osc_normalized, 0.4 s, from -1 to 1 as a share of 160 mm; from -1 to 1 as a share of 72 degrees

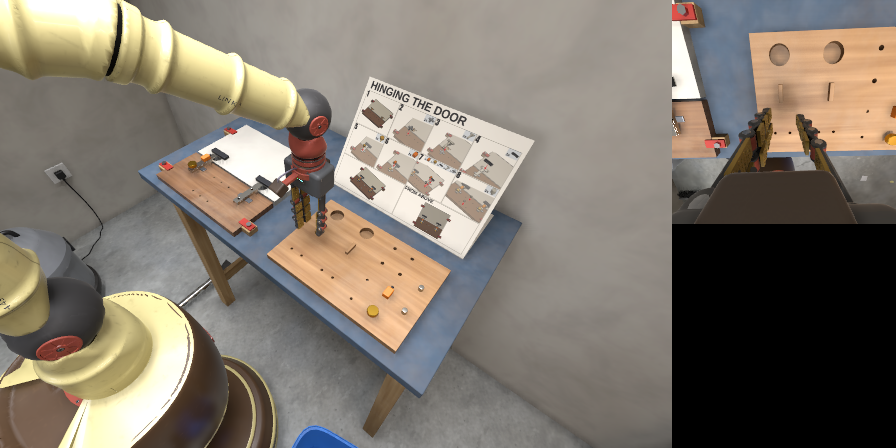R 489 -137 66, 0 1 -100, 1 -100 -1, 39. Base. Camera 127 -486 642, 52 40 -76, 63 -78 2

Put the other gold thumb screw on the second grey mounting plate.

[-0.173, -0.582, -0.001, 0.000, 0.000, 0.000, 0.41, 0.000, 0.000, 0.000]
